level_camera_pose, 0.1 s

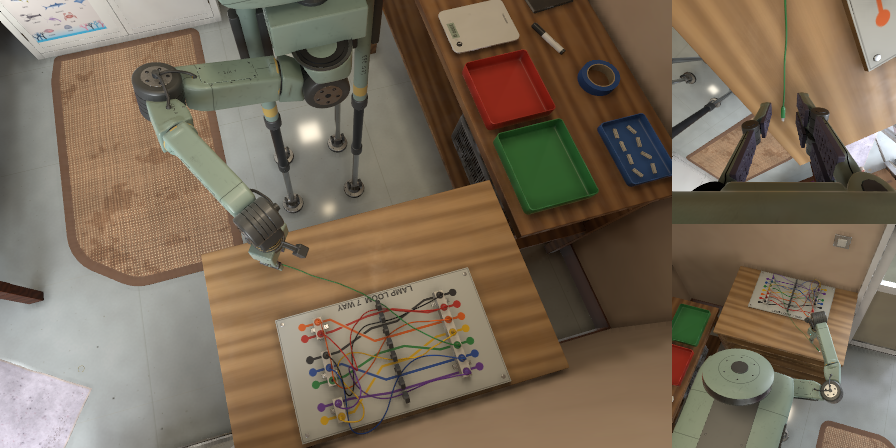R -142 949 241, -1 100 0, -33 0 -95, 32. Base. Camera 1038, 0 95 32, 100 0 0
R464737310499600500467500405032 B500500500

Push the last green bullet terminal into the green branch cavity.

R459743312500600500467500406032
